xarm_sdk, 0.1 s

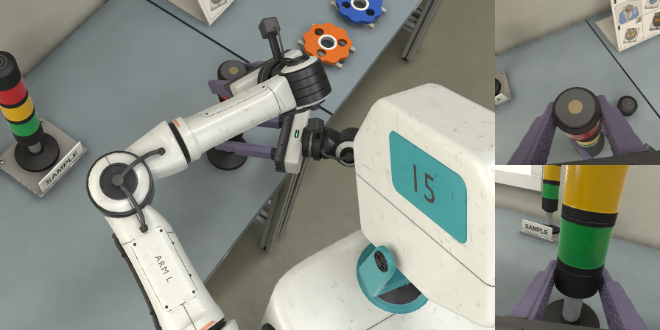R 532 -16 85, 66 72 -21, 74 -67 0, 55. L 532 -18 270, 65 8 -76, 12 -99 -1, 55. Base. Camera -37 349 1249, 37 -28 -89, -49 -87 7
right.set_servo_cartesian([532.3, -15.8, 84.8, 180.0, -78.0, 47.8])
right.set_gripper_position(364)
left.set_servo_cartesian([532.1, -18.3, 270.3, -179.5, -40.7, 6.8])
left.set_gripper_position(364)
base.move(0.0, 0.0, 0.0)

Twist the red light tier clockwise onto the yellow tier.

right.set_servo_cartesian([532.0, -15.8, 84.6, 179.8, -77.9, 48.0])
right.set_gripper_position(285)
left.set_servo_cartesian([532.3, -22.7, 258.2, -180.2, -41.0, 7.6])
left.set_gripper_position(286)
base.move(-0.2, 0.0, 0.0)
